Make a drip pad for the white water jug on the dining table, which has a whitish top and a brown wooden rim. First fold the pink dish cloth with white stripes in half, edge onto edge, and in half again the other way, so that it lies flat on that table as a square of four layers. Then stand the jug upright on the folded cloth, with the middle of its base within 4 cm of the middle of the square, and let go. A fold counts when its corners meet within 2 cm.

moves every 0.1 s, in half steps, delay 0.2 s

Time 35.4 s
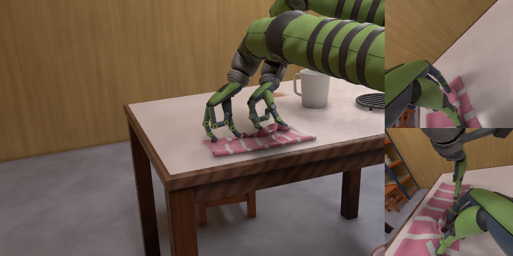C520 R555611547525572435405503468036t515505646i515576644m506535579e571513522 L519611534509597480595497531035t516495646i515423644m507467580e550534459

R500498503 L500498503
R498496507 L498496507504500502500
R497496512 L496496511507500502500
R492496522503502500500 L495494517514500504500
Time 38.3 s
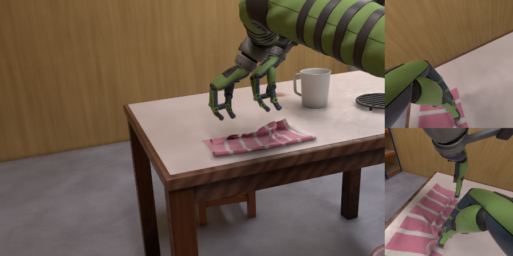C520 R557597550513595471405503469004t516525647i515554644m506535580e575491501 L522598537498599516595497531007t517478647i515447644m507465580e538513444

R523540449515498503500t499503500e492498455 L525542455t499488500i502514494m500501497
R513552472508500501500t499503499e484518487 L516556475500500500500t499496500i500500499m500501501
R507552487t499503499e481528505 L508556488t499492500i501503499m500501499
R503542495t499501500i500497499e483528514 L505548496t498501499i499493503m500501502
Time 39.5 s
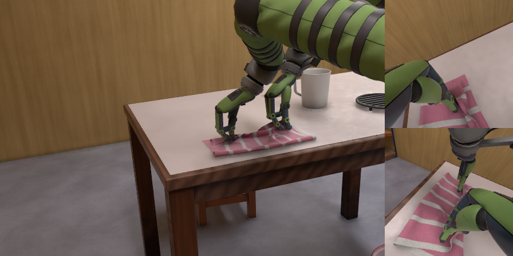C520 R564610545510598482405504469000t516530646i516551644m506534581e573493497 L520611531498599516595497531000t516469646i515451643m506464579e534517442

R526500543e501516540 L445498518497500500500t499500500
R529500546e505516545 L445496518496500498500
R529498546e506514543 L447496517496500498500
R526500543e505514542 L447498517493500498500
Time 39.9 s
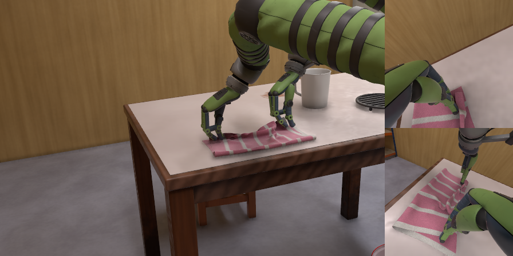C520 R568611553510598482405504469000t516530646i516551644m506534581e573495504 L510611534499599514595496532000t516470646i515449644m506464579e534521444

R526498543e507514541 L447496517494500499500m500502501
R525494541e507512538 L447492517494500499500
R527484540e512506534 L450482517494500499500
R522470531e513494523 L462468513
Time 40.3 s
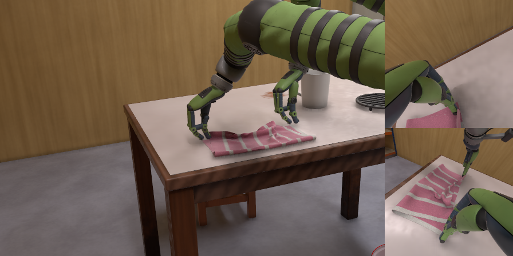C520 R573611561510598482405504469000t516530646i516551644m506534581e575497511 L501611538501600510595496532000t516471646i515449644m506465580e536527447

R517456525e514484512 L473456508
R512452516e512480503 L480454503
R510456510e512482498 L486458501
R507472505 L493474501
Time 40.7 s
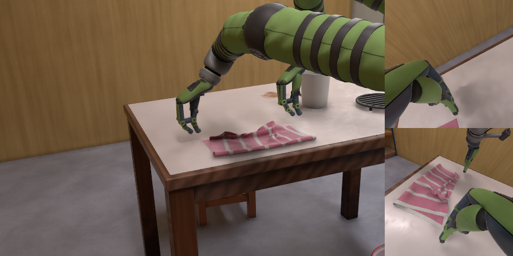C520 R576604566510598482405504469000t516530646i516551644m506534581e577494514 L495605540501600508595497532000t516471646i515449644m506465580e539528450

hold
hold
L500496497
hold
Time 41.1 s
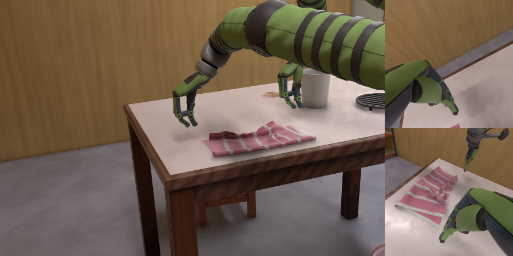C520 R577601567510598482405504469000t516530646i516551644m506534581e578493514 L494602540501600508595497532000t516471646i515449644m506465580e539527450

hold
hold
hold
hold
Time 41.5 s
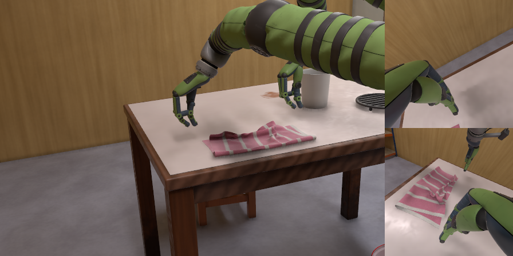C520 R577601567510598482405504469000t516530646i516551644m506534581e578493514 L494602540501600508595497532000t516471646i515449644m506465580e539527450

R499498496t499498500i500503500 L515496490503500498500t499501500i500497500
Rt499493500i500508500 L529494482506500498500t499507500i500492500
R498498494t499487500i500513500 L546490471510500497500t499512500i500486500
R497498492502500499500t498484500i499516500 L557490465512500496500t499517500i500483500e462452449
R491498489502500496500t499485499i500515500 L563488460513500494500t499516499i500485500e462454446
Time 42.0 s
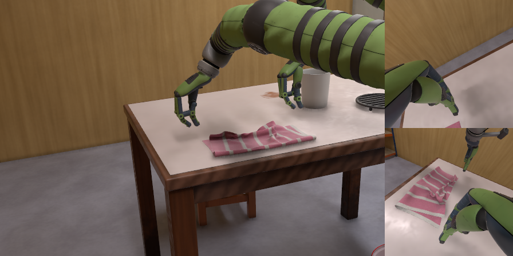C520 R577601567510598482405504469005t516526647i516556644m506534581e578493513 L497601539502599510595495532004t516474646i516444644m506466580e536522446

R485500481502500493500i500509500 L566490461513500494500e467460449
R480502475502500493500i500504500 L567496465510500497500
R476504470502500493500 L568504469506500498500
R478510469 L564518475
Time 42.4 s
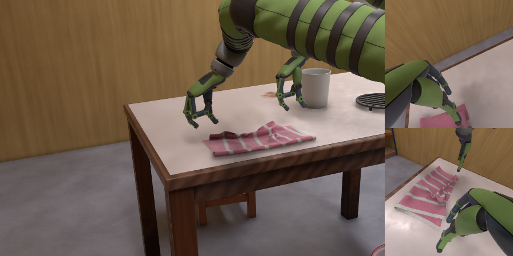C520 R575601565513598483405507469026t516512646i515573644m506533581e577493510 L508600533504598518595491531027t516489646i516427644m506467581e530514437

R480514472 L558530480t499502500
R486516476e486512483 L543540489
R488516482 L528542496
R493512488 L514538499e497526510
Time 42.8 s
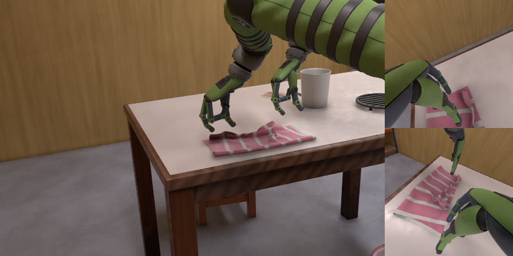C520 R571604560516597483406510469027t516511646i515573644m506533581e575493505 L519604529504598520595490531029t516491646i516427644m506467581e531512436

R495508491 L507530499
R499504496 L501518504
R500504497 L496506511
R502506499 L491500517
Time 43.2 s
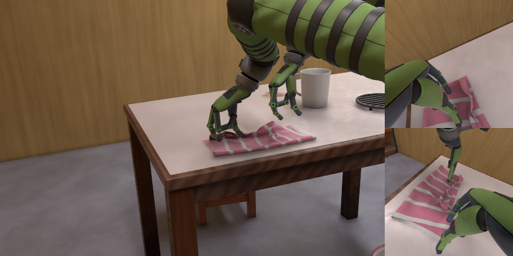C520 R570606558516597483406510469027t516511646i515573644m506533581e573495504 L521610529505598520594489531029t516491646i516427644m506467581e531516438

R502510499 L487498526
R500512497 L485498530
R500512497 L485498530
R500510497 L485498527
